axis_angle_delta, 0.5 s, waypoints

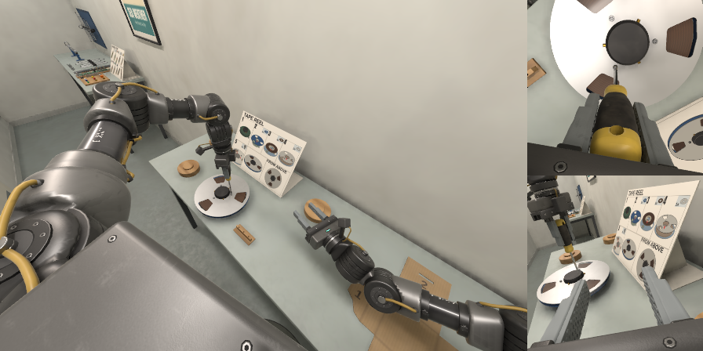R 499 97 213, 50 86 -8, 86 -50 0, 55. L 531 454 191, 0 0 -100, 88 47 0, 33. Base. Head 30 46. Camera 121 41 755, 60 35 -72, 50 -87 0

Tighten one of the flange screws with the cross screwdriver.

right position: -0.1 0.0 -0.2; rotation: -0.32 0.81 -0.49 0.1
left position: 0.1 0.3 -0.1; rotation: 0.00 0.01 1.00 61.8; gripper: 0.0
base: 0.0 0.0 0.0
